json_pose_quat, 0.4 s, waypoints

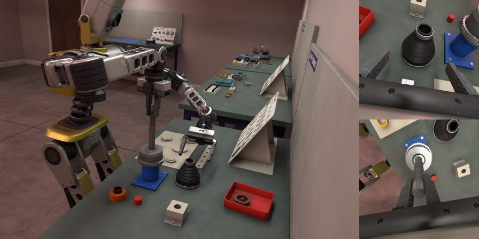R 349 -107 279, 0 -1 -100, 98 -17 0, 20. L 488 14 84, 0 -82 -57, -100 0 0, 110. Base. Camera 745 -1009 632, -29 89 -35, 94 33 7
{"right": {"position": [0.349, -0.107, 0.279], "rotation": [0.004, 0.766, 0.643, -0.005], "gripper": 0.020}, "left": {"position": [0.488, 0.014, 0.084], "rotation": [0.326, 0.628, -0.626, 0.327], "gripper": 0.110}, "base": [0.000, 0.000, 0.000]}

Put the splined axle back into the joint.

{"right": {"position": [0.349, -0.107, 0.278], "rotation": [0.004, 0.766, 0.643, -0.006], "gripper": 0.035}, "left": {"position": [0.488, -0.008, 0.069]}}
